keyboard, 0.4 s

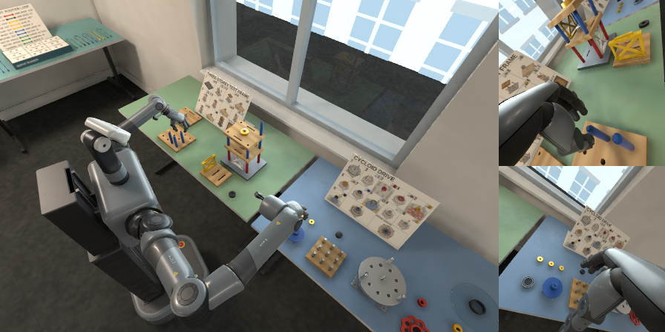R 176 902 473, 0 100 0, 85 0 52, 96, tips 17 -13 122, 29 106 123, 6 107 125, -18 107 121. L -384 1076 1147, -1 100 0, -100 -1 -5, 33, tips 16 -22 124, 26 -72 125, 6 -72 124, -13 -40 66. Base. Camera 1207, 2 78 63, 100 -3 0

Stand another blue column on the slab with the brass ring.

L> a2 f42 s2 e1 x12 thumb 0 -6 0 index 0 7 0 middle 0 8 0
